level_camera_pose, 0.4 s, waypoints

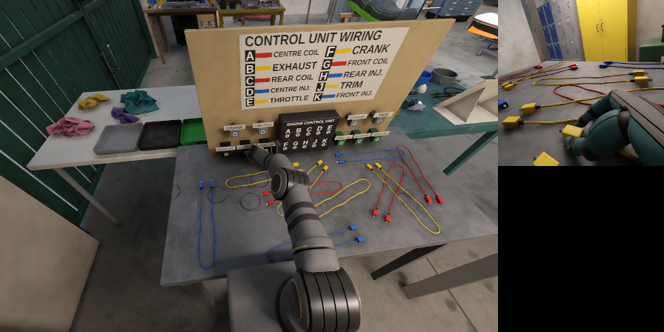R 222 696 569, 73 57 38, 47 0 -88, 4, tips 14 27 104, 14 49 105, 5 37 60. Base. Head -8 49. Camera 706, 0 75 66, 100 0 0
R555674392573557538547500412004t500500500i500500500m500500500 B500500500 E500500

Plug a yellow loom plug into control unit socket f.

R553662388572557538547500412000t500506498i500494498m500500497
